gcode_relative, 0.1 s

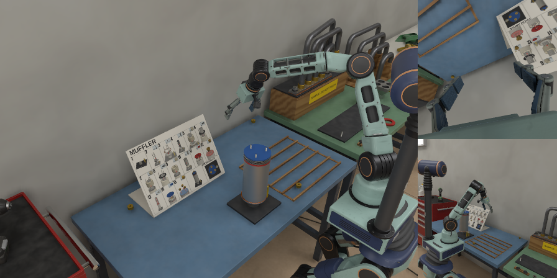R 634 85 299, 44 -9 -89, 21 98 0, 121. Base. Camera -320 1170 1144, 60 -56 -57, -69 -73 0

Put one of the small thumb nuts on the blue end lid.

M100 (base) 14.2 0.6 0.0
